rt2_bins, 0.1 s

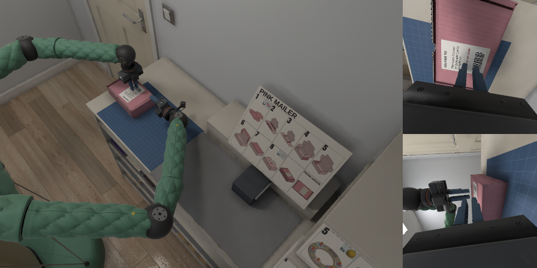R 859 -31 101, 4 99 -12, 17 -12 -98, 10. L 838 95 101, 0 0 -100, 100 -1 0, 14. Base. Camera 364 -914 1253, 38 41 -83, 73 -68 0

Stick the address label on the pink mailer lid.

0 128 128 128 128 128 128 232 128 128 128 128 128 128 222 128 128 128
